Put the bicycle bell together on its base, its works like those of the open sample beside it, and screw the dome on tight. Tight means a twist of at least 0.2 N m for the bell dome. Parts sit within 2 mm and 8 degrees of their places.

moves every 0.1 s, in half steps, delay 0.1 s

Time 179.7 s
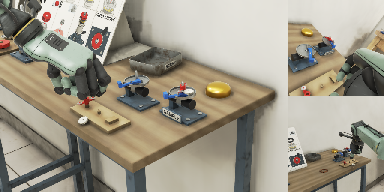C525 R463602474511599512591495458016t522532628i523581630m508553590r487548580e345557450

R497514497506532500500m500500501
R496514498506530500500m500500501
R496512498506530500500r500500501
R497514497504530499500
R499512499504524499500
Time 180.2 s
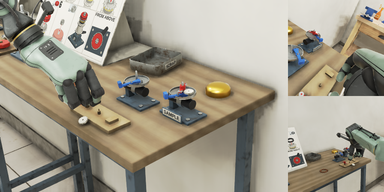C525 R463606473516598514574498432014t522533628i523580630m508552590r487548579e347558450

R499512499503516500500
R497512500501508501500
R497514500
R499514499500500500500
R499512499
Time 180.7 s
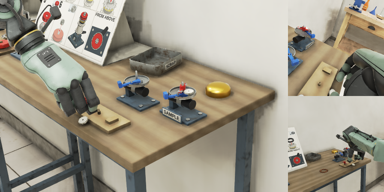C525 R463609473518597514564499423014t522533628i523580630m508552590r487548580e349558451

R500510500
R500510500
R500508500
R499508499
R500506500
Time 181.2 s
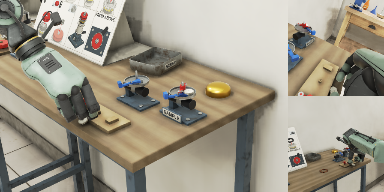C525 R463612473518597514564499423014t522533628i523580630m508552590r487548580e348558451

R500504500
R500504500
R500504500
hold
hold
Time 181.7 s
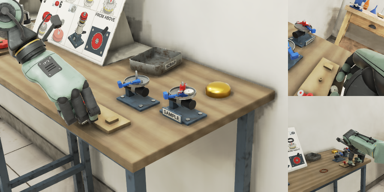C525 R463614473518597514564499423014t522533628i523580630m508552590r487548580e348558451

R500502500t500499500i500501500
R500504500t500498500i500502500
R500508500
R499510501
R499508501
R500508500
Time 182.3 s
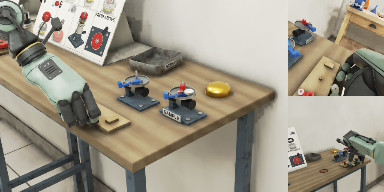C525 R463615473518597514564499423017t522531628i523582630m508552590r487548580e349558451

R500508500
R500506500
hold
hold
hold
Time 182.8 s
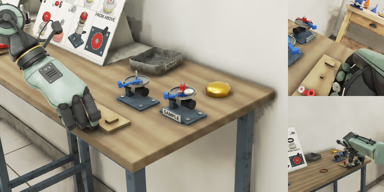C525 R463617473518597514564499423017t522531628i523582630m508552590r487548580e349558451

Ri500499500m500500499
R499502499t500503499i500497499m500500497r500500498
Rt500501500i500499500m500500499r500500499
Rt500504500i500496500m500500501
Ri500496501r500500501
Rt500503500i500496500
Rt500503500
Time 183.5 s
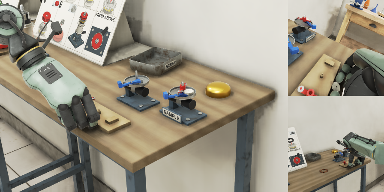C525 R462617473518597514564499423011t522535628i523577631m508552590r487548579e348558451

Rt500498500
Rt500500499i500497499m500500498r500500498
Rt500501500i500499500m500501500r500501500
Rt500501500i500499500m500501500r500500501
Rt500503500i500497499m500500498r500500498
Rt500501500i500501500m500500501r500499500
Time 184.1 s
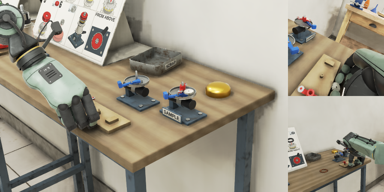C525 R462617473518597514564499423008t522536628i524575630m508553589r487549580e348558451

Rt500501500i500499500m500499500
Rt500502499i500498499m500500497r500501497
Rr500500496
Rm500500496
Ri500499500m500500496r500501497
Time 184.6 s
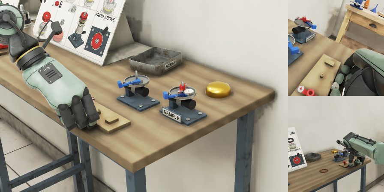C525 R462617473518597514564499423005t522538628i524572629m508553586r487549576e348558451

R500498500t500500501i500500501m500500498
R500494500r500501500
R500494500m500500502
R500496500i500502500m500500503r500499502
R500496500r500499502
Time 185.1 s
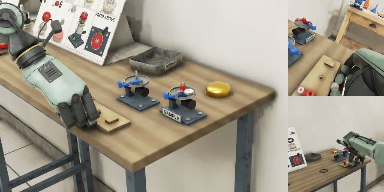C525 R462616473518597514564499423005t522538628i524572630m508553583r487550574e348558451

Rm500500502r500500502
R499498501t500499500m500500505r500500504
Rm500500504
R500500500
hold
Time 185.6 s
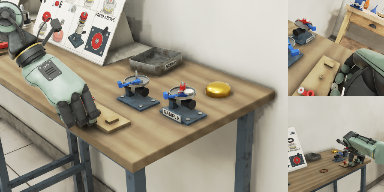C525 R462616473518597514564499423006t522538628i524574630m508552589r487549579e348558451

Rt500498500i499502500
Rt500495500i499506500
R500498500
hold
Rt500498500
R501502501t500498500i500502500
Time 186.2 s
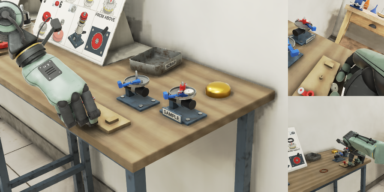C525 R462616473518597514564499423014t522533628i523580630m508552589r487549579e348558451

R503504500500502500500
R503504500
R501506501500502500500
R500506500500504500500
R500506500
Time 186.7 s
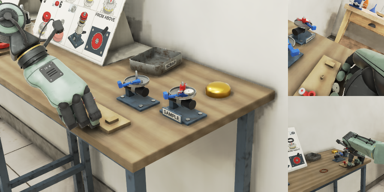C525 R463617473519597513562499422017t522531628i523582630m508552589r487549579e349558451

R500506500500502500500
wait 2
Rt500501500i500499500
hold
Rm500500498r500500498
Rt500501500i500499500m500500497
Rm500500497r500500497
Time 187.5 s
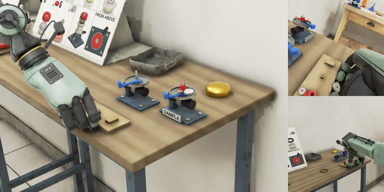C525 R463618473519597513561499421016t522532628i523581630m508553588r487549578e350558451

Rm500500498
Rt500501500i500499500m500500498
Rr500500499
Rt500501500
Rt500501500
Ri500499500
Rt500501500
hold
Rt500501500
hold
Ri500499500
Rt500501500
hold
Rt500501500
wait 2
Ri500499500
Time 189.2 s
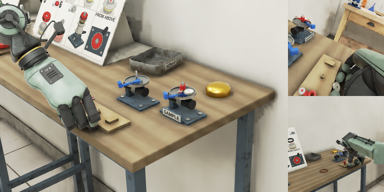C525 R463618473519597513561499421011t522536628i523578630m508553585r487549575e350558451

hold
hold
Rt500501500
hold
hold
hold
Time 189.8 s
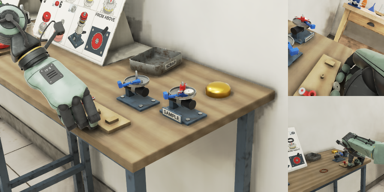C525 R463618473519597513561499421009t522536628i523577630m508553585r487549575e350558451

Ri500499500
hold
hold
Rt500501500
hold
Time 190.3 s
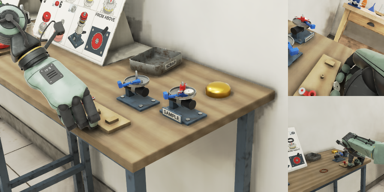C525 R463618473519597513561499421009t522537628i524576630m508553585r487549575e350558451

hold
hold
hold
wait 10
R500498500
hold
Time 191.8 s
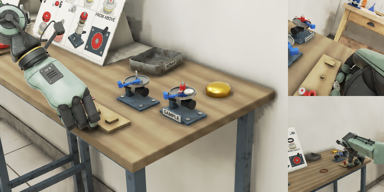C525 R463618473519597513561499421008t522537628i524576630m508553585r487549575e350558451

hold
R500498500
R500496500t500501501i500498501m500500505r500500504
R500496500t499500500i500499500m500500504
R500496500t500500499m500500501r500500501
